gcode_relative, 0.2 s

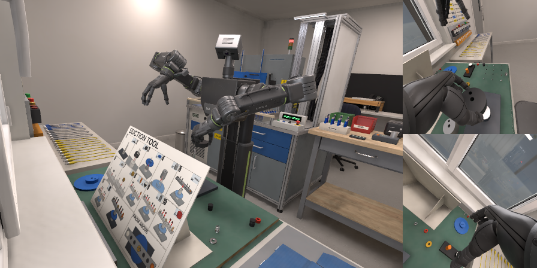R 540 49 1150, 0 0 -100, 100 0 0, 81, tips 13 -10 103, 18 89 104, 3 89 105, -11 90 102, -24 88 86. L 443 236 1016, -35 -25 -90, -64 77 3, 33, tips 12 -9 104, 12 -71 105, 5 -38 53, -9 -36 47, -18 -35 43. Base. Camera 1001 812 1273, -67 -70 -27, -74 67 8

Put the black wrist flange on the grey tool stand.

T2 G91 G1 X2.1 Y-11.1 Z-1.8 A0.0 B-0.2 C-8.5 S17.9
